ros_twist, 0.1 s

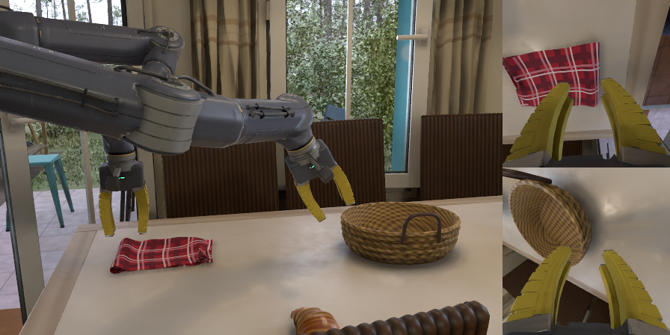R 808 92 886, 47 17 -87, -88 4 -47, 52. L 345 148 841, 0 0 -100, -100 -4 0, 51. Camera 503 -939 1225, 11 97 -22, 99 -12 -2

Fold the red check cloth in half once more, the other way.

right_twist: {linear: {x: 0.051, y: 0.021, z: -0.094}, angular: {x: 0.00, y: 0.00, z: 0.00}}
right_gripper: {position: 0.048}
left_twist: {linear: {x: 0.000, y: 0.000, z: 0.000}, angular: {x: 0.00, y: 0.00, z: 0.00}}
left_gripper: {position: 0.050}
